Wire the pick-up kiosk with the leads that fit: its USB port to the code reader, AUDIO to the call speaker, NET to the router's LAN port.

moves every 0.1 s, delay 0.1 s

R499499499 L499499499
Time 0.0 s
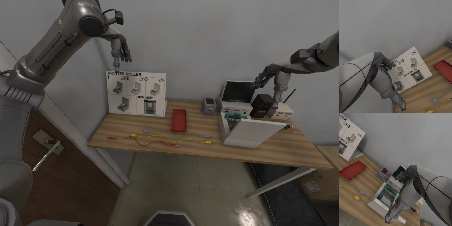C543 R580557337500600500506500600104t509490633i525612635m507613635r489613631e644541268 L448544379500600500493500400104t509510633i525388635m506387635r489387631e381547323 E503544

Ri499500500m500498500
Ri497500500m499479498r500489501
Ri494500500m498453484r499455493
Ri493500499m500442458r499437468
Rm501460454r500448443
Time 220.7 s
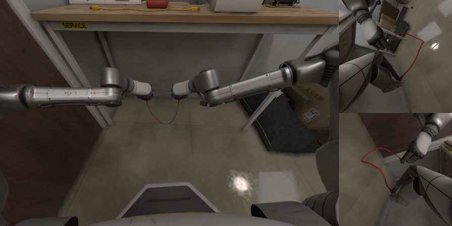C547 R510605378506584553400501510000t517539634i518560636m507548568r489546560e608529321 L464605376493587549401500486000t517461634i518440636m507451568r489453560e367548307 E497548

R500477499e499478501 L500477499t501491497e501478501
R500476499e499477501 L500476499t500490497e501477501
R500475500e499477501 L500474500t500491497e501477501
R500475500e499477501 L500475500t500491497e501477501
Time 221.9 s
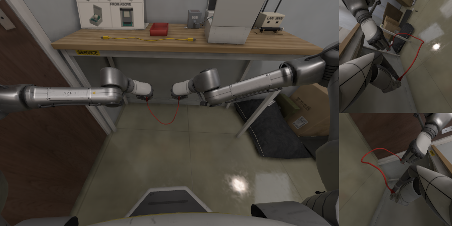C547 R510605378506584553400501510000t517539634i518560636m507548568r489546560e608530321 L464605375493587549401500486000t517461634i518440636m507451568r489453560e367548307 E497548

R500476499e499477501 L500476499t500491497e501477501
R500476499e499478501 L500476499t500491497e501478501
R500476499e499478501 L500476499t500491497e501478501
R501477499e499478501 L500476499t500491497e501478501
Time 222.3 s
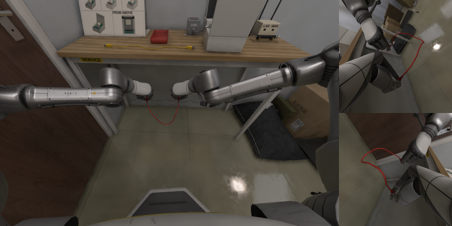C547 R510605378506584553400501510000t517539634i518560636m507548568r489546560e608530321 L464605375493587549401500486000t517461634i518440636m507451568r489453560e367548307 E497548

R501478499e499478501 L500477499t500491498e501478501
R500480499e499481502 L500480499t500491498e502480502
R500483499e498484502 L500484499t500490497e502483502
R500486500e499488501 L500487499t500490497e502487502
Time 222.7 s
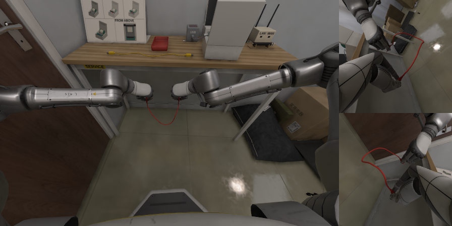C547 R510607378506584553400501510000t517539634i518560636m507548568r489546560e608531321 L464607375493587549401500486000t517461634i518440636m507451568r489453560e367549307 E497548

R500490500t504516494i502485494e499491501 L500490499t500490497e502491502
R500493499 L501492499t500491497
Lt500491497
L500498499t500491497
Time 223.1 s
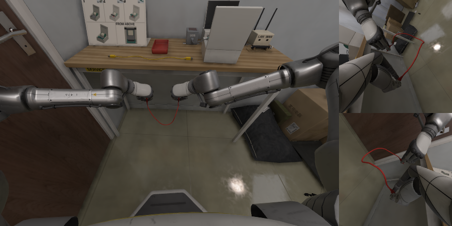C547 R510607378506584553400501510000t517539634i518560636m507548568r489546560e608531321 L464606375493587549401500486000t517461634i518440636m507451568r489453560e367549307 E497548

Lt500491497
Lt500491497
Lt500491497
Lt500491497
R500497499e499499501 L500497499t500491497e502499502
R500494499e499495501 L500494499t500491497e502495502
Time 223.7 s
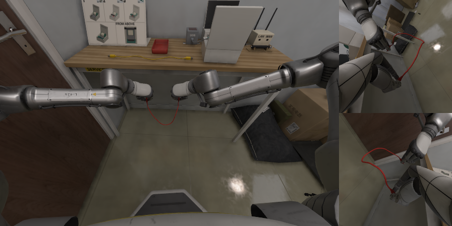C547 R510606378506584553400501510000t517539634i518561636m507548568r489546560e608531321 L464606375493587549401500486000t517461634i518440636m507451568r489453560e367549307 E497548

R500490499e499491501 L501490499t500491497e502492502
R500486499e499488501 L500487499t500491497e502488502
R500483499e499485501 L500484499t500491497e502485502
R500480499e499482501 L500480499t500491497e502482502
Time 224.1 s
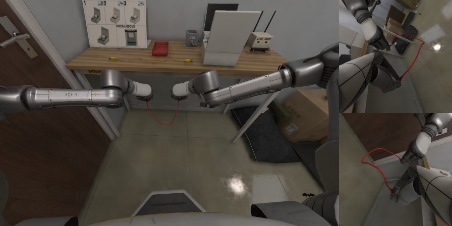C547 R510606378506584553400501510000t517539634i518561636m507548568r489546560e608531321 L464606375493587549401500486000t517461634i518440636m507451568r489453560e367549307 E497548

R500477499e499479501 L500477499t500491497e502479502
R500474499e499476501 L500474499t500491497e501476502
R500472499e499473500 L500471499t500491497e501474502
R501475499e498476500 L500474499t500491498e501477502
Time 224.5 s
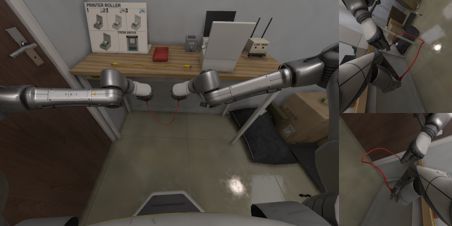C547 R510605378506584553400501510000t517539634i518561636m507548568r489546560e608530321 L464605375493587549401500486000t517461634i518440636m507451568r489453560e367548307 E497548

R500480499e499481501 L500479499t500491498e502482502
R500479500e498481501 L500480500t500491497e502482501
R500480500e498482501 L500481500t500490497e502482502
R500483499e499485501 L500483499t500491497e502484502
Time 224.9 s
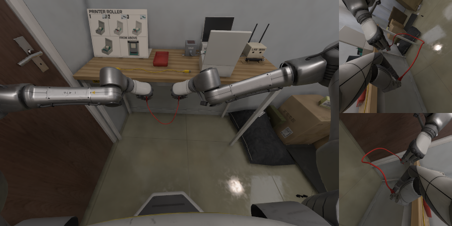C547 R510604378506584553401501510000t517539634i518561636m507548568r489546560e608529321 L464604375493587549401500486000t517461634i518440636m507451568r489453560e367547307 E497548

R500483499e499485502 L500483499t500491497e501484501
R500480499e498481502 L500480499t500491497e502481501
R500477499e498478501 L500477499t500491497e502478502
R500480498e498481501 L501479498t500491497e502481502
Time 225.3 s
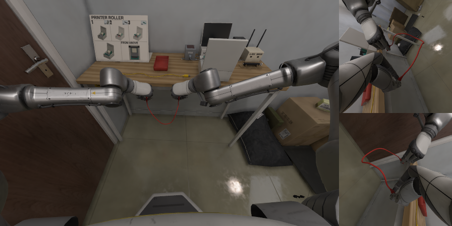C547 R510605378506584553400501510000t517539634i518561636m507548568r489546560e608529321 L464605375493587549401500486000t517461634i518440636m507451568r489453560e367547307 E497548

R500481499e499482501 L501481498t500491497e502483502
R500480499e499482501 L500481499t500491497e502482501
R500479499e499481501 L500479500t500491497e501480501
R500479499e499481501 L500479499t500491497e501480501
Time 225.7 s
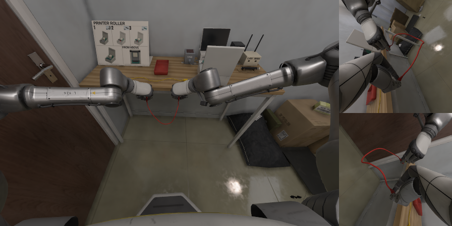C547 R510605378506584553400501510000t517539634i518561636m507548568r489546560e608529321 L464605375493587549401500486000t517461634i518440636m507451568r489453560e367547307 E497548

R500479499e498480501 L500479499t500491497e501481501
R500481499e498482501 L500481499t500491498e501483501
R500485499e499485501 L500484499t500491498e502485502
R500485499e499486501 L500485499t500491497e502486501
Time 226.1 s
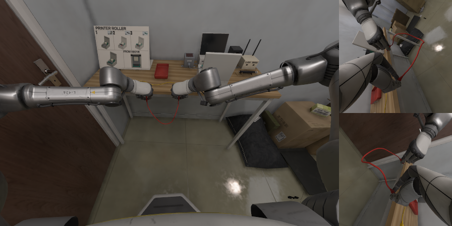C547 R510604378506584553400501510000t517539634i518561636m507548568r489546560e608529321 L464604375493587549401500486000t517461634i518440636m507451568r489453560e367547307 E497548

R501484499e499485501 L500484499t500491497e502485502
R500481499e499483501 L500481499t500491497e502483502
R500481499e499483501 L500481498t500491497e502483502
R500483498e498484502 L500483498t500491497e502484502
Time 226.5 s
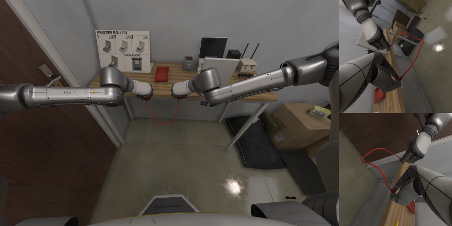C547 R510604378506584553400501510000t517539634i518561636m507548568r489546560e608529321 L464604375493587549401500486000t517461634i518440636m507451568r489453560e367547307 E497548

R500480499e499481501 L500481499t500491497e502481502
R500480499e498482501 L500480499t500491497e502481502
R500483499e499484501 L500482499t500491497e502484502
R500483499e498483502 L501483499t500491497e502485501
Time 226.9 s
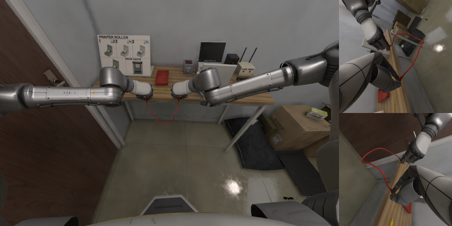C547 R510604378506584553400501510000t517539634i518561636m507548568r489546560e608529321 L464604375493587549401500486000t517461634i518440636m507451568r489453560e367547307 E497548

R500480499e499481502 L501480499t500491497e502481502
R500477498e499478501 L500476499t500491497e502478502
R501477498e499479501 L500477498t500491498e501478502
R501477499e499479501 L500477498t500491498e502478502
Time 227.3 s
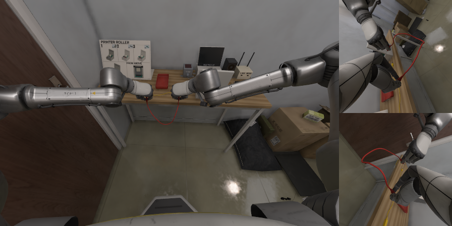C547 R510605378506584553400501510000t517539634i518561636m507548568r489546560e608529321 L464605375493587549401500486000t517461634i518440636m507451568r489453560e367548307 E497548

R500476499e498477501 L500476499t500491497e502477502
R500478499e498479501 L500478499t500491497e502480502
R500480499e498481501 L500480499t500491497e502482502
R500482499e498483502 L500482499t500491497e502483502
